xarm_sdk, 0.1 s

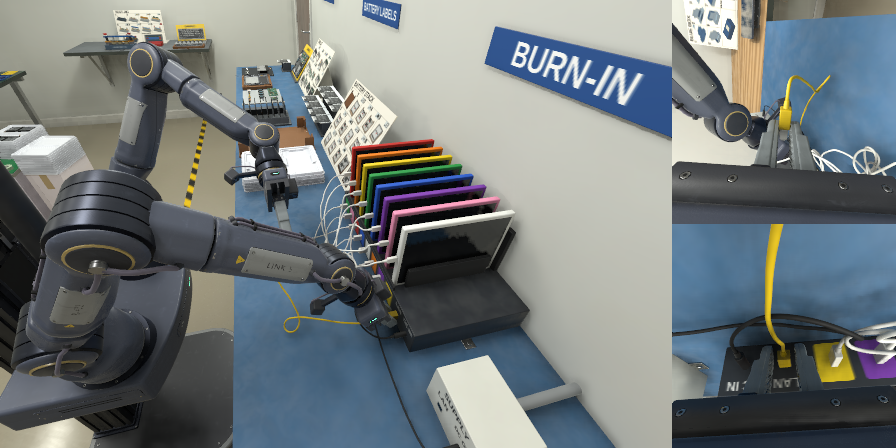R 642 -240 32, 57 -1 -82, 1 100 0, 23. L 454 -94 184, 7 -86 -50, -4 50 -87, 11. Base. Camera 432 -585 607, 20 74 -64, 97 -24 1
right.set_servo_cartesian([642.0, -240.1, 31.8, -179.8, 35.1, 179.8])
right.set_gripper_position(178)
left.set_servo_cartesian([454.5, -93.7, 184.5, -119.9, 0.2, -175.3])
left.set_gripper_position(85)
base.move(0.0, 0.0, 0.0)

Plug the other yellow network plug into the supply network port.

right.set_servo_cartesian([640.4, -240.2, 34.8, -179.8, 35.1, 179.8])
left.set_servo_cartesian([454.8, -93.8, 184.3, -119.9, 0.2, -175.3])
left.set_gripper_position(58)
base.move(0.1, 0.0, 0.0)
